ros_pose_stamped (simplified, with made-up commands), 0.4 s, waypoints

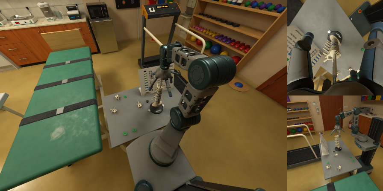R 439 -177 339, 0 0 -100, -4 100 0, 160, tips 0 -93 157, 124 0 139, 0 92 158, -123 0 139. Base. Head -22 52. Camera 10 135 858, 58 -23 -78, -37 -93 0
pose: {position: {x: 0.4388, y: -0.1771, z: 0.3386}, orientation: {x: 0.022, y: -1.000, z: 0.000, w: 0.000}}
gripper: {position: 0.1604}
thumb: {thumb_x: 0.0000, thumb_y: -0.0934, thumb_z: 0.1573}
index: {index_x: 0.1235, index_y: 0.0000, index_z: 0.1386}
middle: {middle_x: 0.0000, middle_y: 0.0919, middle_z: 0.1578}
ring: {ring_x: -0.1230, ring_y: 0.0000, ring_z: 0.1387}
base: {forward: 0.0000, left: 0.0000, turn_left: 0.000}
head: {pan: -0.380, tilt: 0.899}

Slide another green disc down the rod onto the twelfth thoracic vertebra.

pose: {position: {x: 0.4391, y: -0.1768, z: 0.3628}, orientation: {x: 0.022, y: -1.000, z: 0.000, w: 0.000}}
gripper: {position: 0.1380}
thumb: {thumb_x: 0.0000, thumb_y: -0.0762, thumb_z: 0.1578}
index: {index_x: 0.1237, index_y: 0.0000, index_z: 0.1381}
middle: {middle_x: 0.0000, middle_y: 0.0763, middle_z: 0.1579}
ring: {ring_x: -0.1238, ring_y: 0.0000, ring_z: 0.1380}
